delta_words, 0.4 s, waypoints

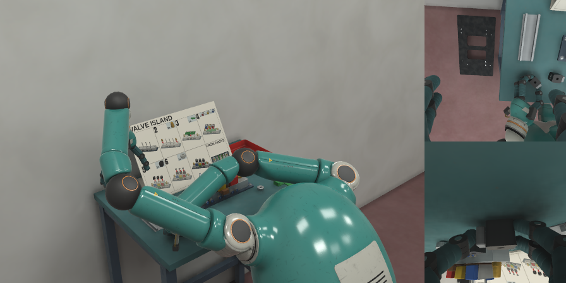R -125 983 1339, 6 71 70, -100 1 8, 40, tips 0 -29 145, 12 29 146, -12 29 147. L -290 745 1317, 0 100 0, 79 0 61, 126, tips 0 75 145, 12 -74 147, -12 -74 147. Base. Camera 1007, -1 44 90, 100 3 0

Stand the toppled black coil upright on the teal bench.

R right 0 tipaway 0 open 13t500492500i500508500m500508500 L right 0 B500500500
